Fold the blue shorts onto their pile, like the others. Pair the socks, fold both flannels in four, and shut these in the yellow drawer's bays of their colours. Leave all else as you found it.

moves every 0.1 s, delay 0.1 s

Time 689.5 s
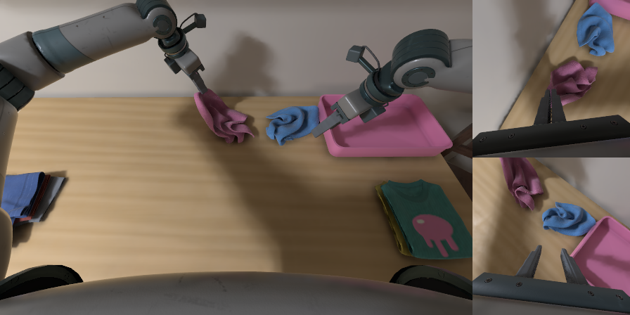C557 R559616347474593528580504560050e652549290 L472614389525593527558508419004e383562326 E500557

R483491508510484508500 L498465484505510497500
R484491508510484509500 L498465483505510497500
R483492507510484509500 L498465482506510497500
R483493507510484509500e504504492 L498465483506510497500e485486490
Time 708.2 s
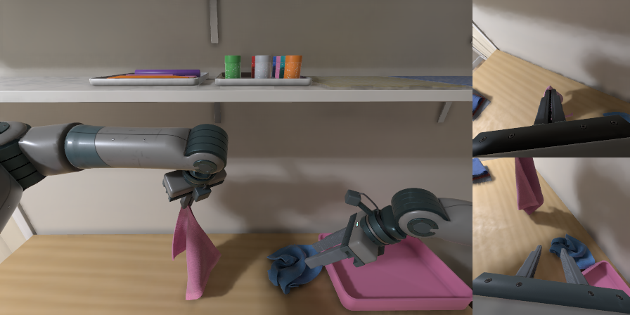C525 R550621348452581533559502581050e654562280 L464593367466581548582501557003e402539329 E500525

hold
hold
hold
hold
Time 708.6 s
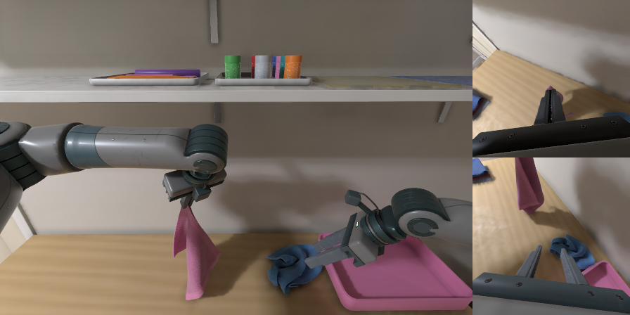C525 R550621348452581533559502581050e654562280 L464593367466581548582501557003e402539329 E500525

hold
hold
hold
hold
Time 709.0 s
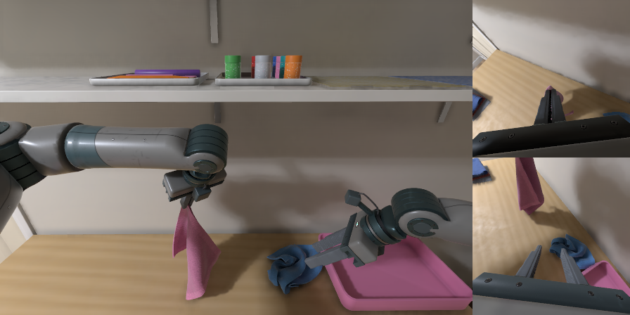C525 R550621348452581533559502581050e654562280 L464593367466581548582501557003e402539329 E500525

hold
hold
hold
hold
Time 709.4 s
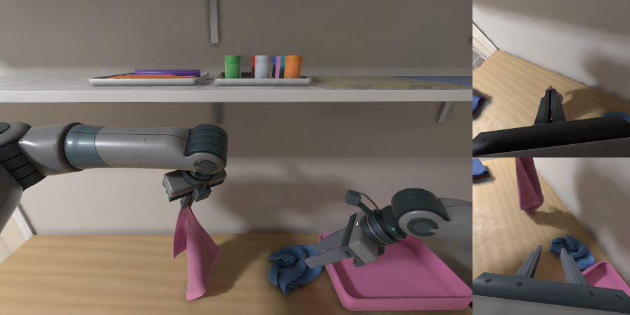C525 R550621348452581533559502581050e654562280 L464593367466581548582501557003e402539329 E500525

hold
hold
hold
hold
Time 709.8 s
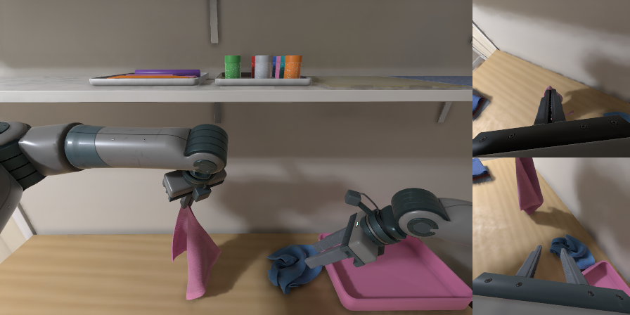C525 R550621348452581533559502581050e654562280 L464593367466581548582501557003e402539329 E500525

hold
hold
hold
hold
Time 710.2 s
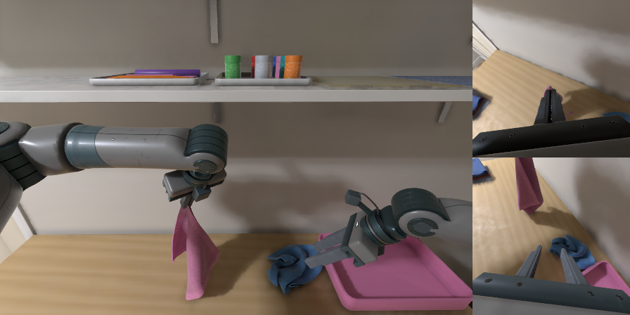C525 R550621348452581533559502581050e654562280 L464593367466581548582501557003e402539329 E500525

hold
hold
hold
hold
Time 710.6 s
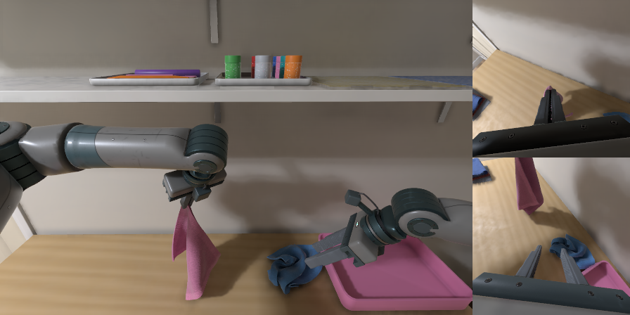C525 R550621348452581533559502581050e654562280 L464593367466581548582501557003e402539329 E500525

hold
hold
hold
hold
